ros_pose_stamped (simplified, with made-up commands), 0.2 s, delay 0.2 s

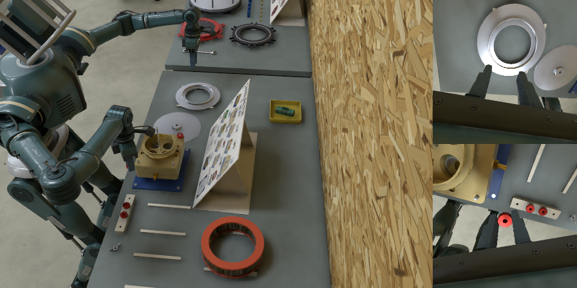R 343 -147 968, 0 0 -100, 51 -86 0, 23. L 456 472 972, 0 -18 -98, 2 -98 18, 43. Base. Camera 769 -1126 2019, -10 72 -68, 99 12 -1
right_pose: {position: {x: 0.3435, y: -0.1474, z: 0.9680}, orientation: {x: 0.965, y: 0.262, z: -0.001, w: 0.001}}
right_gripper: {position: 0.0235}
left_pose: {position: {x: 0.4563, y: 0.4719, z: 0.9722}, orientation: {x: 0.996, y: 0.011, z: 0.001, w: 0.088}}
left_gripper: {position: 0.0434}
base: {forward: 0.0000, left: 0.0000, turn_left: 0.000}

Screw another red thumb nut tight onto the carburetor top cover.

right_pose: {position: {x: 0.3464, y: -0.1240, z: 0.9749}, orientation: {x: 0.919, y: 0.395, z: 0.000, w: 0.000}}
right_gripper: {position: 0.0002}
left_pose: {position: {x: 0.4565, y: 0.4717, z: 0.9722}, orientation: {x: 0.996, y: 0.011, z: 0.001, w: 0.088}}
base: {forward: 0.0000, left: 0.0001, turn_left: 0.000}
